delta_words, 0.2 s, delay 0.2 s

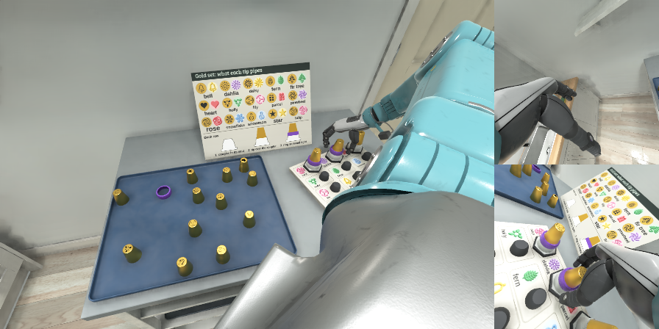R 318 519 585, 0 100 0, -85 0 53, 60, tips 15 9 124, 22 84 125, 4 84 126. L -506 -23 28, 0 100 0, 79 0 -62, 96, tips 15 12 123, 21 -106 124, 4 -106 125. Base. Head -52 46. Camera 1404, 0 72 69, 100 0 0

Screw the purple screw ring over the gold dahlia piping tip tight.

R left 1 near 4 ccw 11 open 1t500500500i500501500m500500500 L right 0 B500500500
